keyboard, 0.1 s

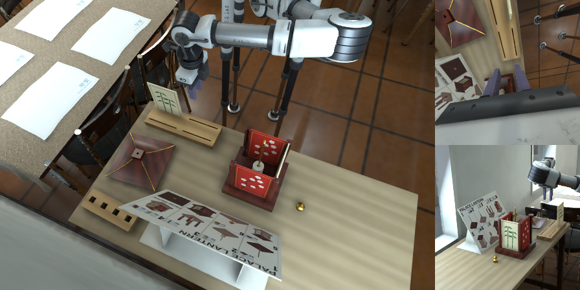R -85 660 557, 0 100 0, 39 0 92, 30. Base. Camera 929, -2 88 48, 100 3 0

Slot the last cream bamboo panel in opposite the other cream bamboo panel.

> a19 f3 w13
